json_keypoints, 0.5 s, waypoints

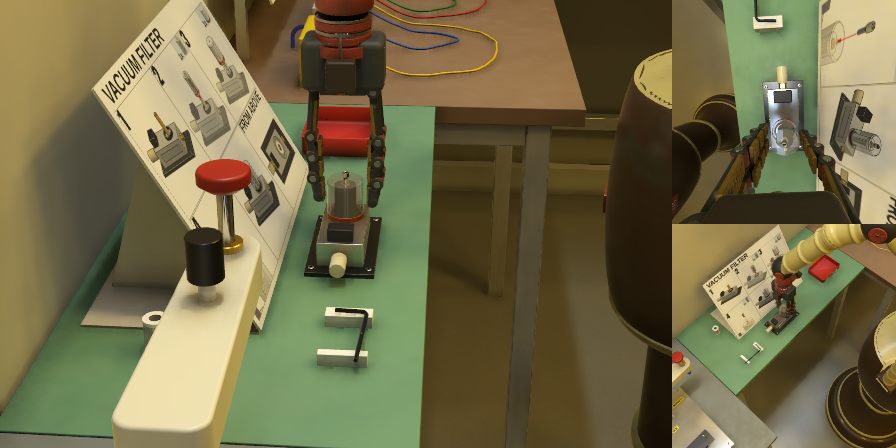R 473 324 77, -1 0 -100, 97 24 -1, 50. Camera 76 1458 616, 31 -84 -44, -94 -33 -1
{"arm": {"points": [474.0, 324.0, 197.2, 438.9, 315.2, 77.5, 507.1, 332.0, 76.9]}}

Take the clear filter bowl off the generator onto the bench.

{"arm": {"points": [473.4, 323.4, 195.2, 445.3, 316.7, 75.3, 500.8, 330.4, 75.1]}}
